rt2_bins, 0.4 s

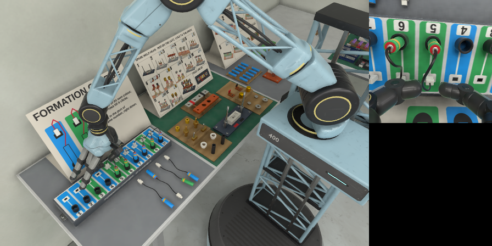R 557 -491 57, 5 -1 -100, 99 14 5, 23, tips 0 -25 159, 30 125 157, 0 22 160, -30 122 159. Base. Camera 779 184 915, -48 -52 -70, -74 67 1

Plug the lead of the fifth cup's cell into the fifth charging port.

0 126 127 158 131 131 119 216 128 129 127 128 128 128 128 128 128 128 128 128 128 128 128
